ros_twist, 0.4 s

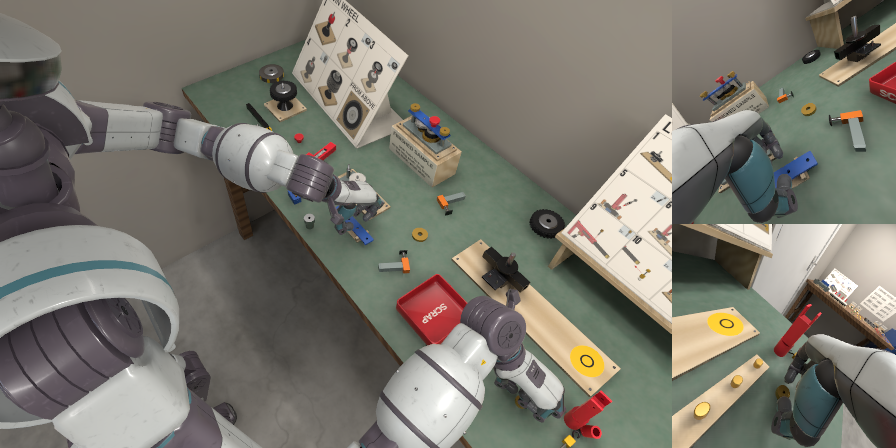R 625 -499 870, 0 -1 -100, 30 -96 1, 13, tips 24 35 133, 26 82 135, 9 54 93. L 596 39 883, 0 0 -100, -100 -3 0, 16, tips 24 -32 133, 25 -84 135, 9 -54 93. Base. Camera 152 -546 1855, 33 50 -80, 84 -55 0

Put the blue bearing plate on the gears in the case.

right_twist: {linear: {x: 0.000, y: 0.000, z: 0.000}, angular: {x: 0.00, y: 0.00, z: 0.00}}
right_gripper: {position: 0.013}
right_thumb: {thumb_x: 0.000, thumb_y: 0.000, thumb_z: 0.000}
right_index: {index_x: 0.000, index_y: 0.000, index_z: 0.000}
right_middle: {middle_x: 0.000, middle_y: 0.000, middle_z: 0.000}
left_twist: {linear: {x: -0.002, y: -0.001, z: -0.034}, angular: {x: 0.00, y: 0.00, z: 0.00}}
left_gripper: {position: 0.016}
left_thumb: {thumb_x: 0.000, thumb_y: 0.000, thumb_z: 0.000}
left_index: {index_x: 0.000, index_y: 0.000, index_z: 0.000}
left_middle: {middle_x: 0.000, middle_y: 0.000, middle_z: 0.000}
cmd_vel: {linear: {x: 0.000, y: 0.000}, angular: {z: 0.000}}
